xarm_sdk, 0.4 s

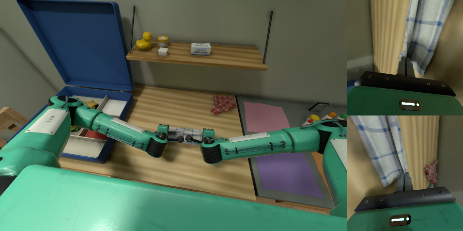R 498 -102 38, 74 0 -67, 67 -1 74, 2. L 493 109 35, 74 -1 -67, -67 0 -74, 2. Base. Head 9 52. Camera 130 11 648, 61 9 -79, 15 -99 0
right.set_servo_cartesian([498.4, -102.0, 38.1, 132.2, -0.2, 89.6])
right.set_gripper_position(15)
left.set_servo_cartesian([492.6, 108.6, 35.4, -131.9, -0.4, -90.2])
left.set_gripper_position(15)
base.move(0.0, 0.0, 0.0)
head.move(8.7, 51.5)

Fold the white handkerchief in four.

right.set_servo_cartesian([492.5, -103.2, 25.4, 137.8, 0.0, 89.7])
right.set_gripper_position(0)
left.set_servo_cartesian([487.6, 108.6, 23.4, -137.9, -0.3, -89.8])
left.set_gripper_position(0)
head.move(8.5, 51.5)
